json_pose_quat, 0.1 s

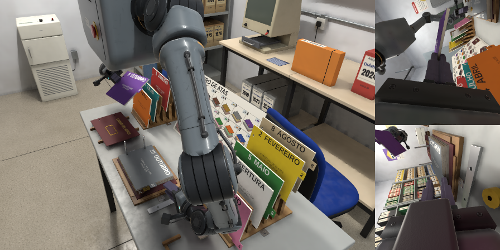R 29 -198 66, -9 97 -22, 9 -21 -97, 17. L 53 371 226, 0 -99 11, 53 -10 -84, 4. Base. Camera -231 -797 773, 40 72 -57, 88 -48 0
{"right": {"position": [0.029, -0.198, 0.066], "rotation": [0.625, -0.778, -0.067, 0.007], "gripper": 0.017}, "left": {"position": [0.053, 0.371, 0.226], "rotation": [0.206, 0.183, 0.640, -0.717], "gripper": 0.004}, "base": [0.000, 0.000, 0.000]}

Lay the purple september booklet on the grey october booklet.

{"right": {"position": [0.027, -0.232, 0.076], "rotation": [0.641, -0.761, -0.089, -0.037]}, "left": {"position": [0.039, 0.334, 0.206], "rotation": [0.156, 0.135, 0.656, -0.726], "gripper": 0.000}}
